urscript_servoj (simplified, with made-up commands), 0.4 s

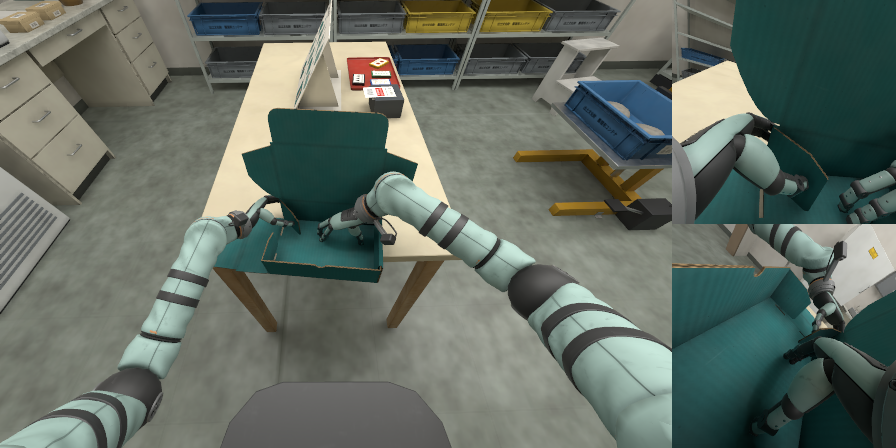R joints 52 28 -44 84 92 -75 -15, 500 -14 793, 1 3 -100, 14 99 3, 81, tips 12 -10 103, 18 88 105, 4 90 105. L joints 22 18 -6 92 75 -51 42, 559 115 828, 11 -89 -44, -99 -12 -1, 50, tips 11 -8 104, 19 -74 105, 3 -68 105. Torso joints 220. Base. Head 0 45. Camera 148 -1 1335, 60 0 -80, 0 -100 0
right: servoj([0.9131, 0.4846, -0.7753, 1.4709, 1.6021, -1.3097, -0.2645])
right: rq_move(0)
right: set_thumb([0.012, -0.010, 0.103])
right: set_index([0.018, 0.088, 0.105])
right: set_middle([0.004, 0.090, 0.105])
left: servoj([0.3872, 0.3188, -0.1077, 1.6045, 1.3151, -0.8881, 0.7354])
left: rq_move(95)
left: set_thumb([0.011, -0.008, 0.104])
left: set_index([0.019, -0.074, 0.105])
left: set_middle([0.003, -0.068, 0.105])
set_torso([0.220])
set_base([0.000, 0.000, 0.0000])
set_head([-0.0010, 0.7815])

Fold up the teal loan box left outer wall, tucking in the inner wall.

right: servoj([0.9125, 0.4715, -0.7869, 1.4395, 1.5940, -1.3108, -0.2749])
right: set_thumb([0.014, -0.006, 0.103])
right: set_index([0.018, 0.089, 0.105])
right: set_middle([0.003, 0.095, 0.105])
left: servoj([0.3338, 0.3690, -0.0261, 1.6278, 1.3459, -0.8943, 0.7494])
left: rq_move(62)
left: set_thumb([0.013, -0.003, 0.104])
left: set_index([0.018, -0.078, 0.105])
left: set_middle([0.003, -0.077, 0.105])
set_base([0.000, 0.000, 0.0003])
